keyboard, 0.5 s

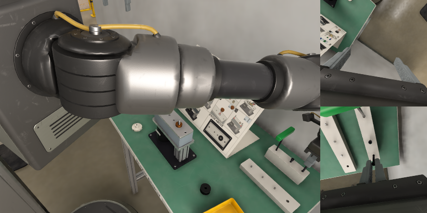R 494 624 402, 0 100 0, 84 0 54, 9. L -178 298 928, 0 100 0, -83 0 55, 110. Base. Camera 1554, 0 68 73, 100 0 0

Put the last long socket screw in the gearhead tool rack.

R> f12 x2
